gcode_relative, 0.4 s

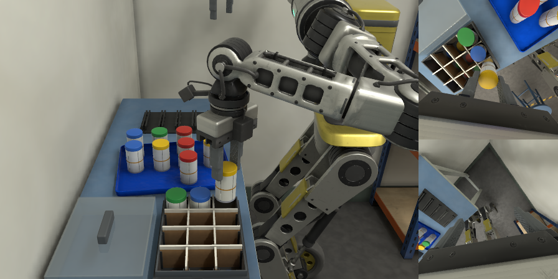R 331 -304 267, 0 0 -100, -34 -94 0, 110. L 239 440 131, 0 0 -100, -59 -81 0, 39. Base. Camera 191 1054 533, 11 -87 -48, -99 -13 1

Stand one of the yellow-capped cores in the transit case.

T2 G91 G1 X-0.9 Y-0.2 Z-13.2 A0.0 B0.0 C0.0 S34.4
